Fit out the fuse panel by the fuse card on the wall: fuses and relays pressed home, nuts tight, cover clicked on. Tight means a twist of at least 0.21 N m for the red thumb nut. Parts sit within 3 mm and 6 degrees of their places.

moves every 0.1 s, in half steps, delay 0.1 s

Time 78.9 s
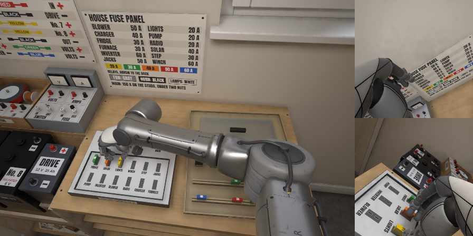C549 R444657341495600501401495510022t515532634i526570635m507570635r489544570e541589289 L439524359500600500497500400104t509510633i525388635m507387635r489387631e369520300

hold
R505496495500502500500t500499500m500501500
R510492491500506498500
R521488486499514494500t500497500i500502500m500503500e522488497
R536484480500522492500m500502500
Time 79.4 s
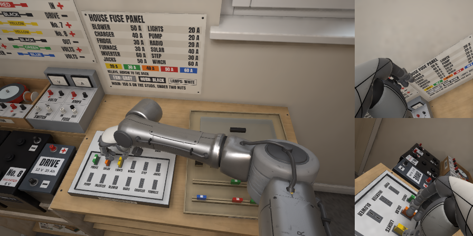C549 R446656340496600501401496513023t515531634i526570635m507571635r489543571e542589288 L439524359500600500497500400104t509510633i525388635m507387635r489387631e369520300

R546484476500526492500i500502500
R549490473499528494500
R547494474500532498500
R547498474500534498500
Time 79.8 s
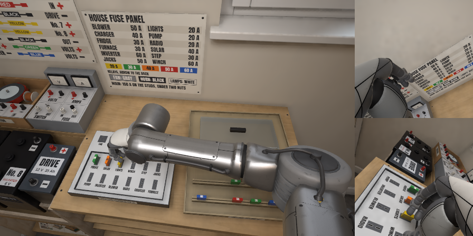C549 R455653335501600500406501533027t515529634i526572635m507572636r489543571e552588284 L439524359500600500497500400104t509510633i525388635m507387635r489387631e369520300

R547500476500534500500
R548502478500534500500
R548500478500536500500
R548500478500536498500
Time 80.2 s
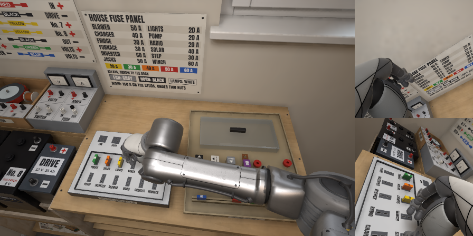C549 R465653331501600500417501556027t515529634i526572635m507572636r489543571e562594274 L439524359500600500497500400104t509510633i525388635m507387635r489387631e369520300

R547500476500536500500
R546500476500538500500
R546500476500538498500
R546500478500536498500
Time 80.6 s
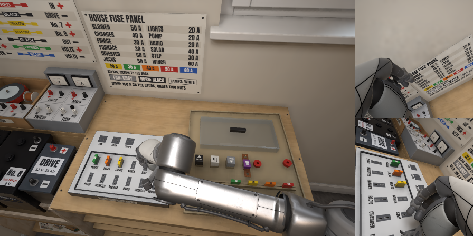C549 R475653326500600500436500577027t515529634i526572635m507572636r489543571e569600264 L439524359500600500497500400104t509510633i525388635m507387635r489387631e369520300

R546500478500536498500
R546502476500536498500e515516463
R546502476500534498500
R546502476501532498500
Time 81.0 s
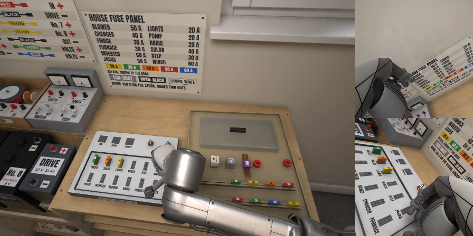C549 R486653322500600499458501591027t515529634i526572635m507572636r489543571e573605255 L439524359500600500497500400104t509510633i525388635m507387635r489387631e369520300

R544502477501532498500
R542502479500530500500
R542504479500528498500
R540506478500526498500
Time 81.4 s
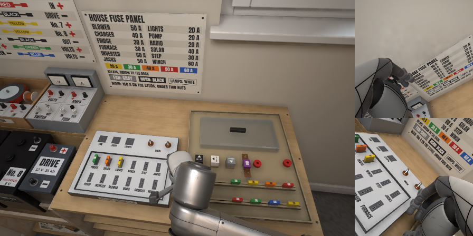C549 R495654318500600500480500598027t515529634i526572635m507572636r489543571e576608246 L439524359500600500497500400104t509510633i525388635m507387635r489387631e369520300

R540504478500524498500
R538504480500522498500e513500476
R538506480500518498500
R538514480500516500500
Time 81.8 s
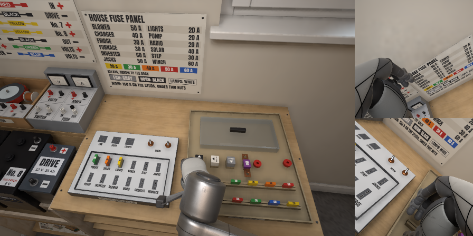C549 R504655314501600500497500600027t515529634i526572635m507572636r489543571e579610239 L439524359500600500497500400104t509510633i525388635m507387635r489387631e369520300

R538522480500514500500
R535534483500512498500
R525540485500510498500
R510536491
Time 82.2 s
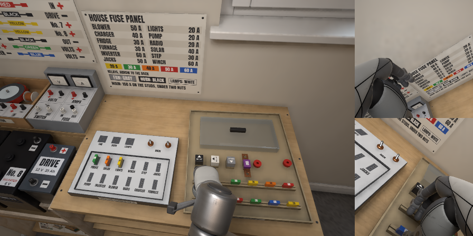C549 R512661310501600499507501600027t515529634i526572635m507572636r489543571e582610231 L439524359500600500497500400104t509510633i525388635m507387635r489387631e369520300

R501530496
R498524499
R498516499
R498508499
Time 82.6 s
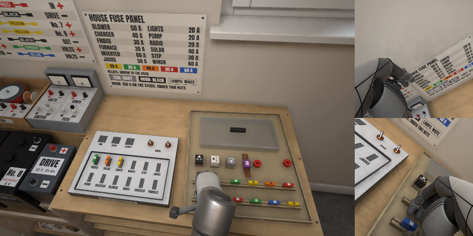C549 R513668310501600499509501600027t515529634i526572635m507572636r489543571e581613228 L439524359500600500497500400104t509510633i525388635m507387635r489387631e369520300

R498504499e501498506
hold
hold
hold
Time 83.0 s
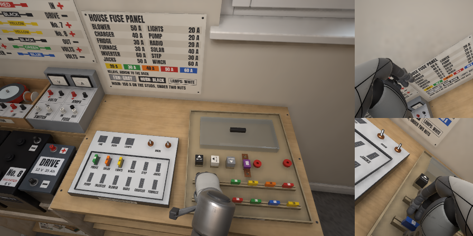C549 R513669310501600499509501600027t515529634i526572635m507572636r489543571e581613228 L439524359500600500497500400104t509510633i525388635m507387635r489387631e369520300

hold
hold
hold
R498498499
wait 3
Rt501504500i500497500m500496500
R500500500t500503500i499499500m500498500
Rt501508498i499497499m500496498r500500498
Rt500502500i500498500m500498500r500500501
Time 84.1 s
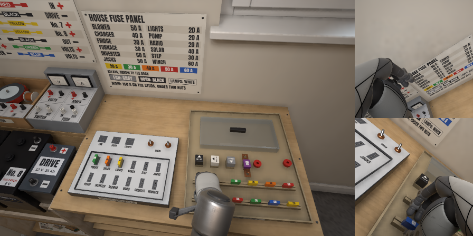C549 R513669310501600499509501600023t515531634i526570635m507570636r489543571e581613229 L439524359500600500497500400104t509510633i525388635m507387635r489387631e369520300

Rt500503500i500497500m500495500r500500501
Rm500497501r500500501
Rt500503500i500496500m500495500
Rt500503500m500495500
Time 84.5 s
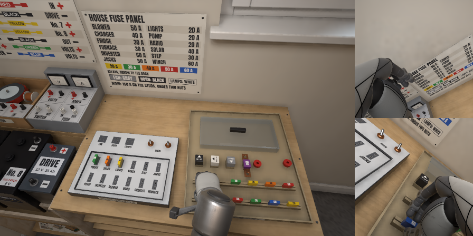C549 R513669310501600499509501600016t516535634i525568635m507566635r489543572e581613229 L439524359500600500497500400104t509510633i525388635m507387635r489387631e369520300

Rt500503500i500496500m500495500
Rt500503500i500496500m500495500
Rt500503500i500496500m500495500
Rt501503500i500496500m500499499
